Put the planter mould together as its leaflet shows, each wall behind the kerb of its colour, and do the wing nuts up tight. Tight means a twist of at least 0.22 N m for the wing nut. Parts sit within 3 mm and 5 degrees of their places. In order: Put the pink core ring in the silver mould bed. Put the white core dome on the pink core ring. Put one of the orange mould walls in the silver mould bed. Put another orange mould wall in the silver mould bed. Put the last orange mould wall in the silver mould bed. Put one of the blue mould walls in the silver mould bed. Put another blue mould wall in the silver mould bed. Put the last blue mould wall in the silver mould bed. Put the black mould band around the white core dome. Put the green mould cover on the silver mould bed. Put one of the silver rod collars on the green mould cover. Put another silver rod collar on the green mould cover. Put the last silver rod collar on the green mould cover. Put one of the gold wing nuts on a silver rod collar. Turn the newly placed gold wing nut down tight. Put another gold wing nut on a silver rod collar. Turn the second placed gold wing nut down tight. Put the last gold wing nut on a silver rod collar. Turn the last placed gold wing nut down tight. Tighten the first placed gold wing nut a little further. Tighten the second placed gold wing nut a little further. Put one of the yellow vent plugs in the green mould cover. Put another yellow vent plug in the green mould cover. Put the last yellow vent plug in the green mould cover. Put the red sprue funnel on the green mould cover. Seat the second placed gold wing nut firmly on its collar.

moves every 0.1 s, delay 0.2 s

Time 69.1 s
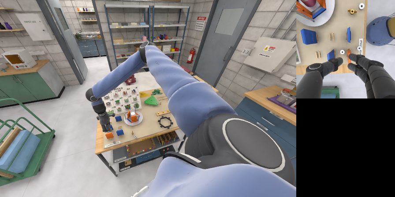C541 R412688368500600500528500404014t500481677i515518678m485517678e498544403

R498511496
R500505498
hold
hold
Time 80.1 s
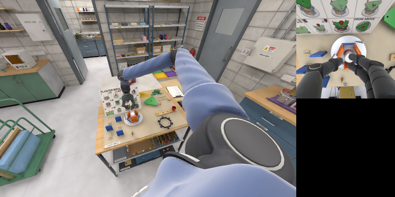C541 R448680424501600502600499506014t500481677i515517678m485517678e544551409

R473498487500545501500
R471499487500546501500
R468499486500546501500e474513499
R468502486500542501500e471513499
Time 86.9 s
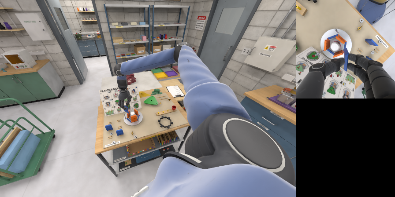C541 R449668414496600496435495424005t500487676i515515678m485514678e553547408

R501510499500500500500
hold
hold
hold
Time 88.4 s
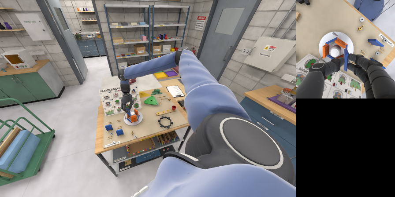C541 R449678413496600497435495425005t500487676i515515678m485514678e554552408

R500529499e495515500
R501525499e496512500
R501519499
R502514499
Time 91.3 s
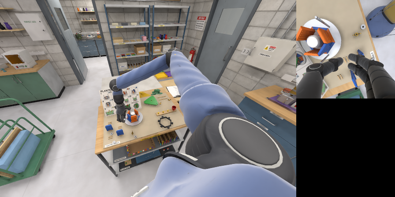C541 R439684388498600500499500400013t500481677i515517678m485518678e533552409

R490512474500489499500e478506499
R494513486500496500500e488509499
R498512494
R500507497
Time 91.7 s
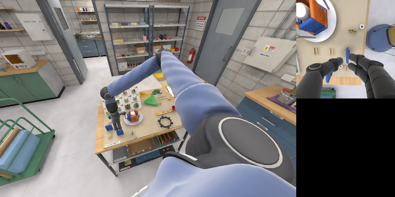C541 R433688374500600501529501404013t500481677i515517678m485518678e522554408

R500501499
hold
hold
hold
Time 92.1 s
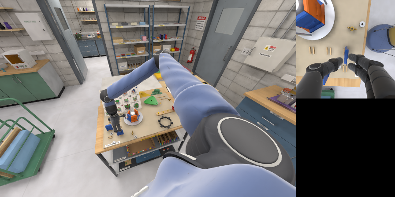C541 R432691373499600501529501404013t500481677i515517678m485518678e522555408

R501505498500499500500t500493500i500508500m500507500
R502512499500498500500
R501513499t500494500i500506500
R500510499
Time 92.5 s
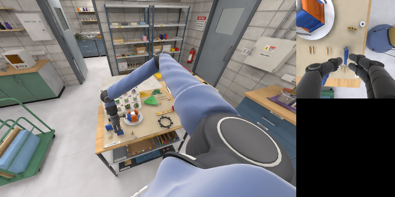C541 R433695373499600501531501405025t500475677i515523678m485523678e522557408

R500509498
R500508498
hold
R500500499
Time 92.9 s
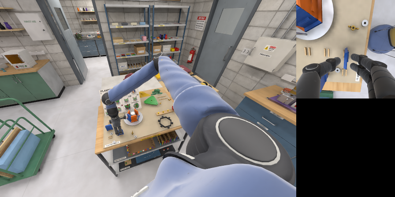C541 R433699373499600501531501405028t500474677i515524678m485524678e521560408

hold
hold
Rt500505500i500496500m500495500
Ri500495500m500494500
Rt500505500i500495500m500494500
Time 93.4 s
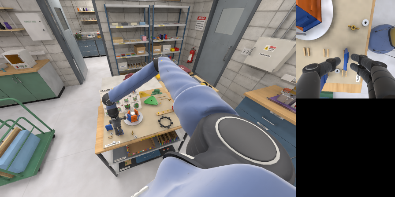C541 R433699373499600501531501405026t500475677i515524678m485524678e521561408

Rt500505500i500495500m500494500
Rt500505500i500495500m500494500
Rt500505500i500495500m500494500
Rt500505500i500495500m500494500
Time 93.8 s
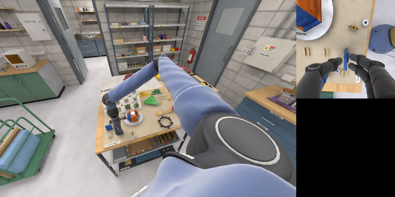C541 R433699373499600501531501405012t500482677i515517678m485516678e521561408

Rt500501500i500495500m500499500
Rt500501499i500499500m500498499
Rt500507497i500497498m500494497
Rt500512495i500493497m500490496
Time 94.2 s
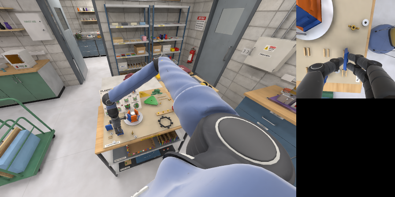C541 R433699373499600501531501405008t500483677i515514679m485514679e521561408

Rt500515494i500490496m500488496
Rm500489496
R500496498
R500489498
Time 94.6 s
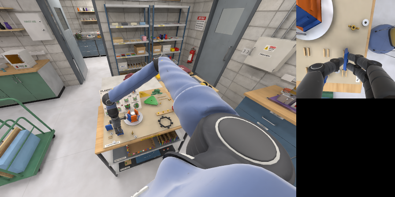C541 R433699373499600501531501405005t500485676i515513678m485512678e521561408

R500481499e504488501
R500481499
R500485498
R500492498
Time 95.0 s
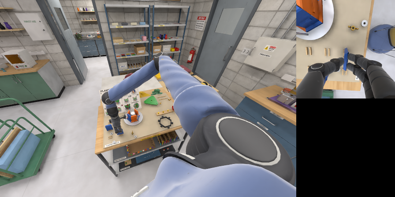C541 R433694373499600501531501405005t500486676i515513678m485512678e522557408

hold
hold
hold
R500485499
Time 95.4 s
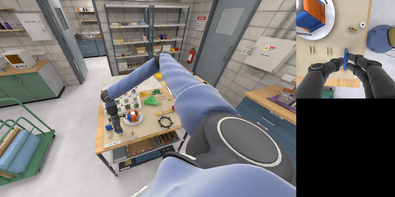C541 R433692373499600501531501405005t500486676i515513678m485512678e522556408

R501472500500499500500
R506466506500496500500
R513467514500492499500e520477501
R521474526500483499500e529478501
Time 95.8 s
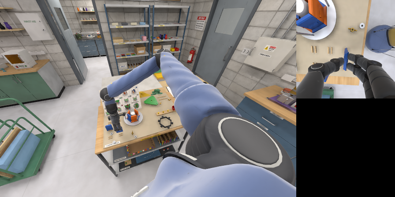C541 R434684374499600501533501405005t500486676i515513678m485512678e526551408

R528483536499475499500e539485501
R532488541499470499500e542489500
R532489541500467499500e537489498
R532489541500465499500e534488497
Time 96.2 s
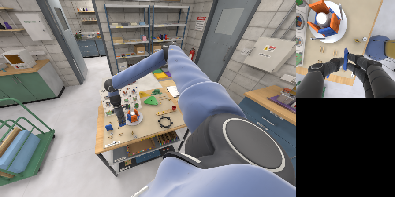C541 R444675387500600500559500419005t500486676i515513678m485512678e541543409

R532488541500464499500e535490497
R532488540500468499500e531490496
R531491538500474499500e528494496
R526495532500481500500e523498496
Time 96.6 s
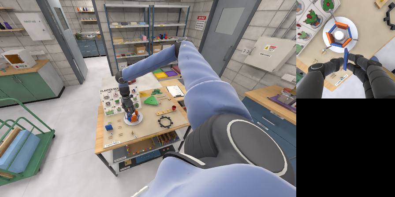C541 R458671406501600499591499459005t500486676i515513678m485512678e556537407

R519500523501490500500
R512506513501496499500
R504508506
R501508501
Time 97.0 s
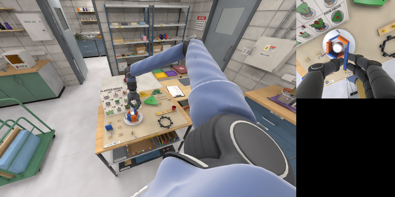C541 R468670419501600499598499482005t500486676i515513678m485512678e563536406

R500503498
hold
hold
hold
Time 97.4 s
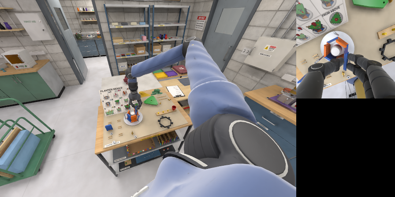C541 R469673420502600499598498482005t500486676i515513678m485512678e563538406

hold
hold
hold
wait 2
R499498498
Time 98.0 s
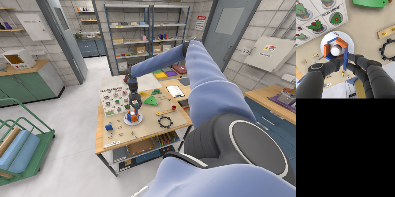C541 R469673420502600500598498482005t500486676i515513678m485512678e563538406

hold
hold
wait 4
R502506498
R504515498e504516501
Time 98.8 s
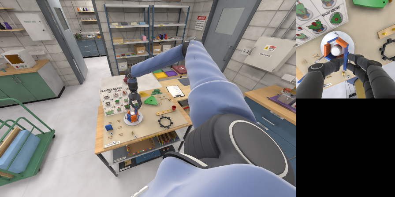C541 R468673420502600500598498482005t500486676i515513678m485512678e563538406

R503524499e503527502
R501529499
R500529499
R498525498
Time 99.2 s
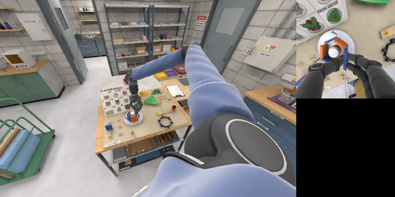C541 R469683420502600499598498482005t500486676i515513678m485512678e562546407

R498518498
R498513499
R499510499
R500508498
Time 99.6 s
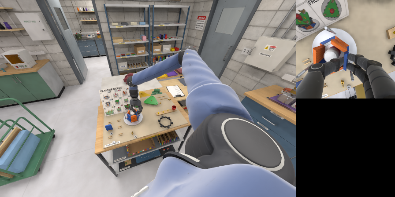C541 R469693420502600499598498482005t500486676i515513678m485512678e560551408

R500504498
hold
hold
R500499499t500506498i500495498m500494498
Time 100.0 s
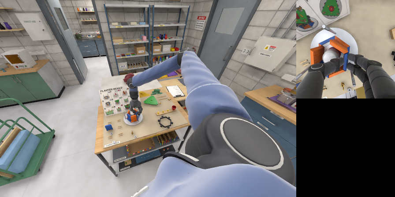C541 R469695420502600500598498482005t500486676i515513678m485512678e559552408

Rt500499500i500499500m500499500
Rt500499500i500502500m500502500
Rt500498500i500503500m500503500
R500498498t500498500i500503500m500503500
hold
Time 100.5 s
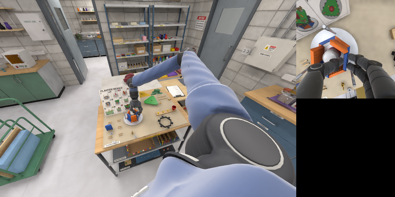C541 R469695420502600500598498482009t500484677i515515678m485514679e559552408

R500496499m500503500
R500493499
R500486498m500501500
R499479498
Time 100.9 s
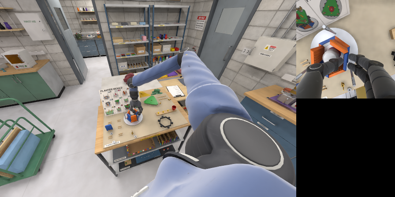C541 R469693420501600500598499482013t500482677i515517678m485518679e560552408

R496471496500501500500e502487499
R491468493500502500500e498485500
R482475489500506500500e487491501
R471485484500511500500
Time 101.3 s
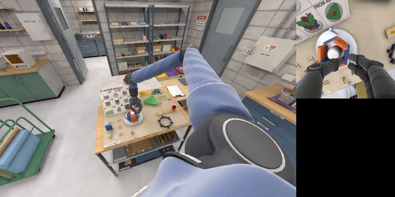C541 R466682419501600500598499480013t500482677i515517678m485518679e561547407

R461495478500517499500
R452499475500522500500
R449504472501527500500e453511504
R449503471501530500500e453510502
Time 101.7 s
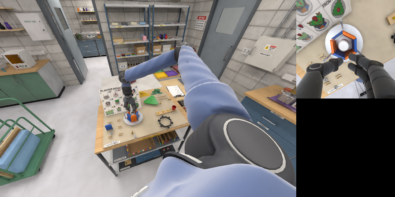C541 R451679411501600500590499457013t500482677i515517678m485518679e547546409

R449502471501531501500e453514499
R450503471501531501500e456518498
R448501472501530501500e453514497
R449503472500527501500e452515494
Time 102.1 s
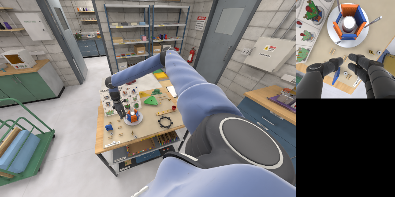C541 R426682397500600500557500418013t500482677i515517678m485517679e526552409

R454503475500521501500e457514493
R462504478500515501500e463512493
R474510483500509501500
R484513490501504501500
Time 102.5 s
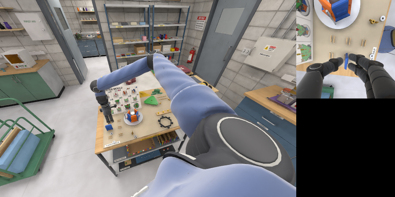C541 R408684387500600500531500405013t500482677i515517678m485517679e507556405

R493514495
R498511497
R500505499
hold
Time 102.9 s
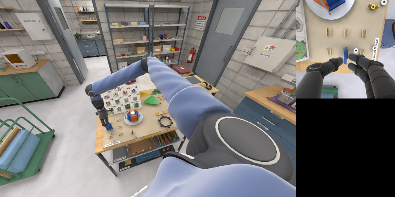C541 R404689386500600501529501404013t500482677i515517678m485517679e502560404

hold
hold
hold
R499505498500499500500t500492500i500507500m500507500
R499512498500498500500
